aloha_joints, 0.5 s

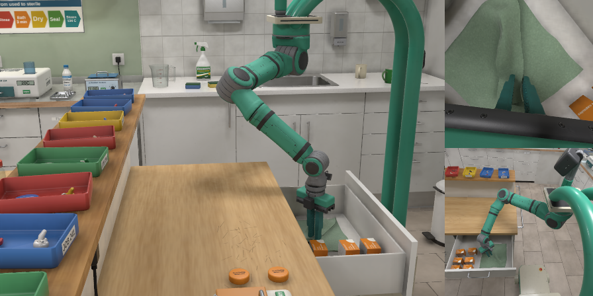R joints -48 88 -128 100 -93 53 -70, 62 499 693, -5 -9 -100, -61 79 -4, 19. Camera 502 2066 1507, -7 -95 -29, -100 8 -1
[-0.837, 1.537, -2.229, 1.744, -1.620, 0.930, -1.217, 0.15]

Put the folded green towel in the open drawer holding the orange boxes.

[-0.824, 1.538, -2.238, 1.761, -1.635, 0.923, -1.209, 0.05]
